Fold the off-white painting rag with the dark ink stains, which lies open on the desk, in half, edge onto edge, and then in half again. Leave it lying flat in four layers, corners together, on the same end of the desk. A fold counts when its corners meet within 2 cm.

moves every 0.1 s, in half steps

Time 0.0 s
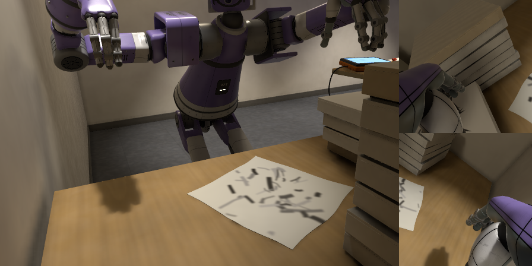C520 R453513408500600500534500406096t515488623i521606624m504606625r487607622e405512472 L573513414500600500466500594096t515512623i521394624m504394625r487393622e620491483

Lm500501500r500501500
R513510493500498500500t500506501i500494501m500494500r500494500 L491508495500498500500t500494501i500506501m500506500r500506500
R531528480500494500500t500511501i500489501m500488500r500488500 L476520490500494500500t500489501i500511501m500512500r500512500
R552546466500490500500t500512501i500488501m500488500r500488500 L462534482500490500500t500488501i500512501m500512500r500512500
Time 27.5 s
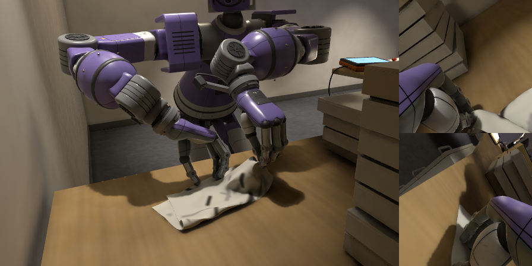C520 R498578397519594470591495542031t515524625i521570625m504570625r487570621e420514450 L526564385506599488452513587000t515453621i521445626m505452623r487452622e572517459

L502504461489522494500
L501504467489518494500
Rt502499500 L501504476491514495500
L500504482495510497500
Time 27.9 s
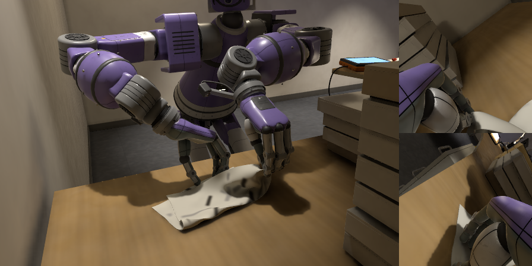C520 R498578397519594470591495542031t515524625i521570625m504570625r487570621e420514450 L527565378508598481465521591000t515453621i521445626m505452623r487452622e573518459

L501502489498506499500
hold
hold
hold
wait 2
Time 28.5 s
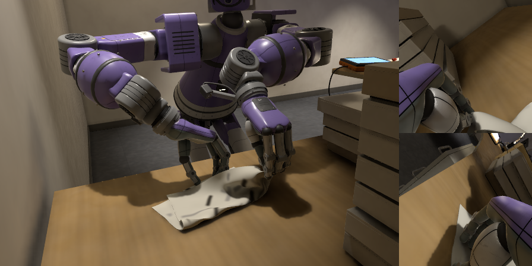C520 R498578397519594470591495542031t515524624i521570625m504570625r487570621e420514450 L527565377508598480467522592000t515453621i521445626m505452623r487452622e573518459

L506500492497502501500
L513500484496504500500
L516500477496506498500
L517500475496506498500
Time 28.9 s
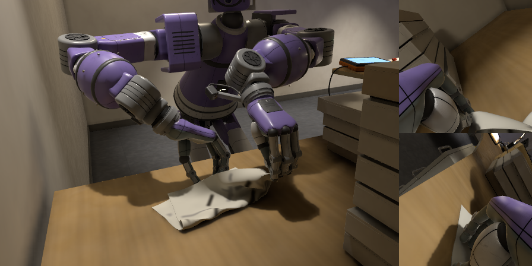C520 R498578397519594470591495542031t515524624i521570625m504570625r487570621e420514450 L529565373508597477470524592000t515453621i521445626m505452623r487452622e574519459

L517498475496506500500
L517498480496506500500
L513500484496504498500
L508500489498502499500
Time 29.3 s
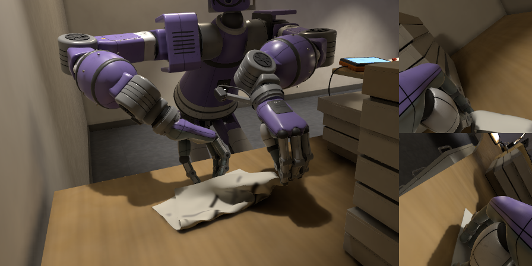C520 R498578397519594470591495542031t515524624i521570625m504570625r487570621e420514450 L533565369508596474474527593000t515453621i521445626m505452623r487452622e576519459

L504500493498502499500
hold
hold
hold
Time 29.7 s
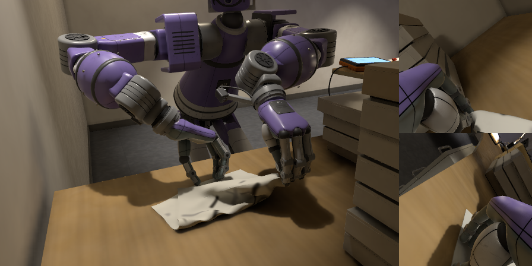C520 R498578397519594470591495542031t515524624i521570625m504570625r487570621e420514450 L533564369508596474474528593000t515453621i521445626m505452623r487452622e576519459

hold
hold
hold
R497492501506502501500 L500496513504496502500
R492476503510504503500 L501492532505492503500
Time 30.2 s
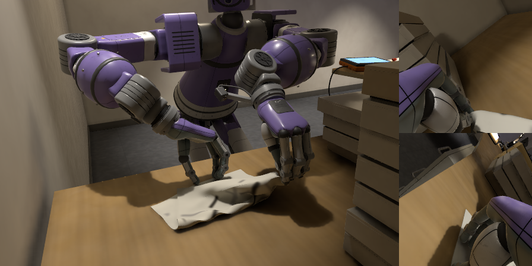C520 R497577398518594472591494541032t516523624i521570625m504570625r487570621e420514450 L533564371507597475472526593000t515453621i521445626m505452623r487452622e576519459

R485460499512504502500 L499488549509488505500
R477454497517504502500t499501500 L499492558511484506500e518488500
R466456491519506503500t498501500 L493500562511484506500
R457462487518506505500 L490510562512484504500
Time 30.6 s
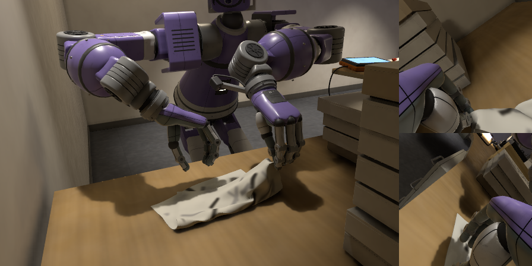C520 R491568397515597483593492536031t515524624i521570625m504570625r487570621e420511451 L532563383506598482462519590000t515453621i521445626m505452623r487452622e581518460

R453472482518504505500 L482520561513484505500
R450478479518504505500 L478528556513482505500t505470481
R448486475518506505500 L474534550513482505500
R449492476516506504500 L472534544512484504500e478514500
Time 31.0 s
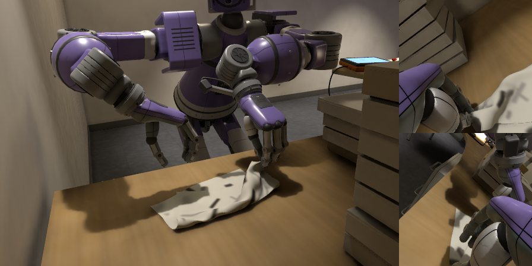C520 R481563393512599495594490532031t515524625i521570625m504570625r487570621e421510449 L527569395504600491450509586000t515453621i521444626m505452623r487452622e579521460

R457494480514504503500 L475532539511486506500
R465498484512504504500 L480526530509490505500
R476500490508502502500 L485520519505492503500
R484500492504502502500 L490512511504494500500
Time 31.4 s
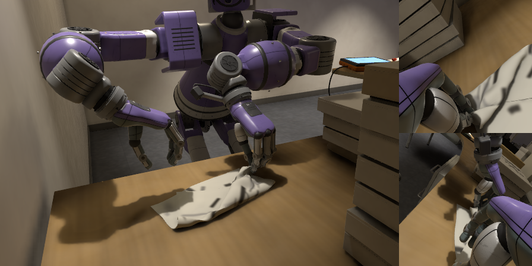C520 R474563390511599502595489529031t515524625i521570625m504570625r487570621e424509447 L523574401502600496444504583000t515453621i521444626m505452623r487452622e575524460

R491500495502502501500 L495506506
hold
hold
R515504497501510498500 L497502501
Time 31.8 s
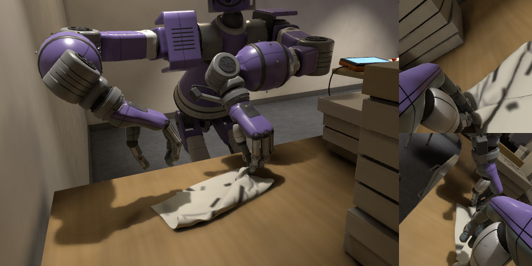C520 R473563390511599503595489528031t515524625i521570625m504570625r487570621e424509447 L523574401502600498443503582000t515453621i521444626m505452623r487452622e574524460

R531512492500522496500 L495504502
R544522489501534494500 L494506503
R547528488500540491500 L494508503
R546538490500542491500 L494510503
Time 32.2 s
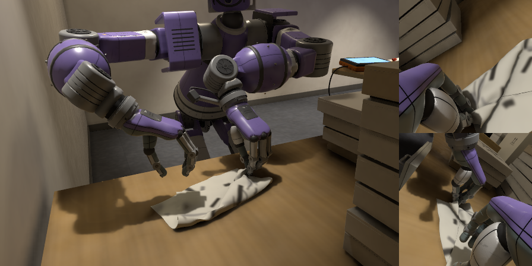C520 R483568387516599500599484503031t515524625i521570625m504570625r487570621e422511448 L522576402502600498443503582000t515453621i521444626m505452623r487452622e573525460

R538544493500540491500 L496510503
R523544494499528493500 L497508501
R511536497499514497500 L497506501
R504524500500506500500 L500504500
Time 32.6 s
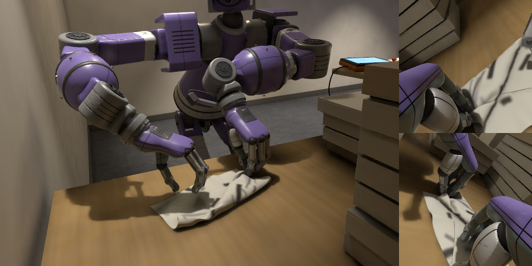C520 R487576386519598497597481486031t515524625i521570625m504570625r487570621e421513449 L521577402502600498443503582000t515453621i521444626m505452623r487452622e573526460

R504514502 L500504500
hold
hold
hold
R493502501
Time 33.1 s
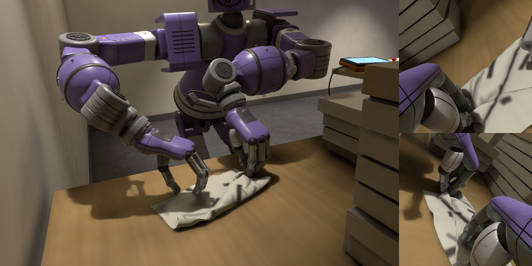C520 R488577386519598497597481485031t515524624i521570625m504570625r487570621e421513449 L521577402502600498443503582000t515453621i521444626m505452623r487452622e573526460

R487504502
R478504500t501499500
R472504497
R466502491t501496500
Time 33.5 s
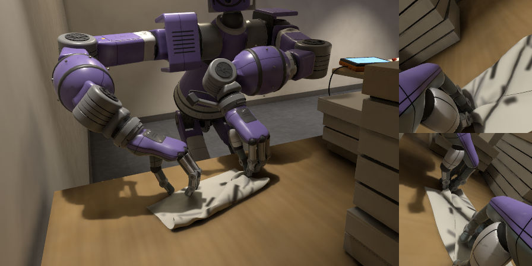C520 R483577386519598497597481486028t516527624i521570625m504570625r487570621e420514451 L521577402502600498443503582000t515453621i521444626m505452623r487452622e573526460

R467502490
R475502487t499495501
R481502488t499496501
Rt499496501
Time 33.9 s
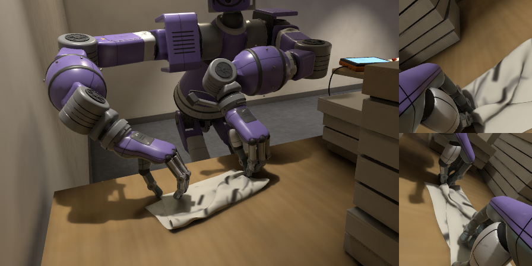C520 R478577384519598497597481486031t516524624i521570625m504570625r487570621e420514451 L521577402502600498443503582000t515453621i521444626m505452623r487452622e573526460

hold
Rt498496501
hold
R498504499
R492504494
R484504487
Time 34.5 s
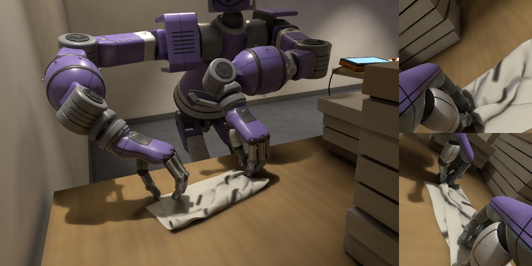C520 R477577383519598497597481486031t515524625i521570625m504570625r487570621e420514450 L521577402502600498443503582000t515453621i521444626m505452623r487452622e573526460

R479504480
R476504476
R479504475t498497500
R486504479
